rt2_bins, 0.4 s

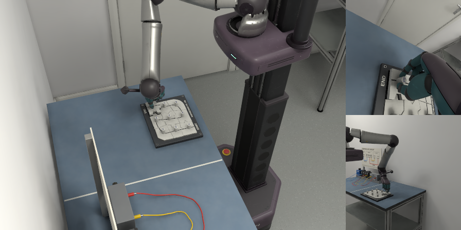R 382 -133 49, -4 1 -100, -46 -89 1, 1, tips 14 37 123, 18 62 124, 6 43 74, -10 40 66, -21 39 59. Camera 854 1059 1378, -29 -61 -74, -90 43 0

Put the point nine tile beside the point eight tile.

0 128 128 120 129 128 127 255 128 128 128 128 128 128 128 128 128 128 128 128 128 128 128
